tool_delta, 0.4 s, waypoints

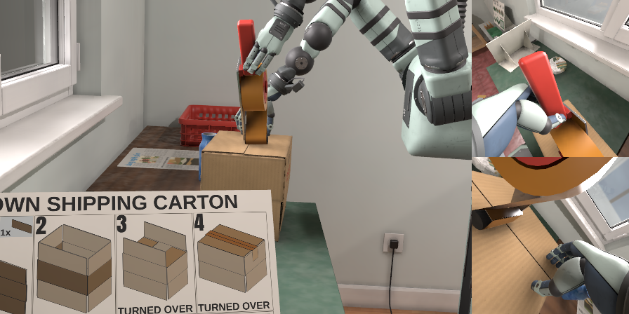R 62 308 1706, -1 100 -1, -100 -1 6, 47, tips 14 10 105, 18 70 105, 3 70 105, -10 71 102. L 37 129 1521, -42 76 49, 27 -41 87, 15, tips 17 -25 104, 17 -54 105, 4 -52 104, -10 -49 101. Base. Camera 1274, 1 22 98, 100 -4 0

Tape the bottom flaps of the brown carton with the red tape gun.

R499499504500500500501t499499500m500500500r500500500 L504469485500500500485t499461477i499526488m500510495r500503499 B500500500
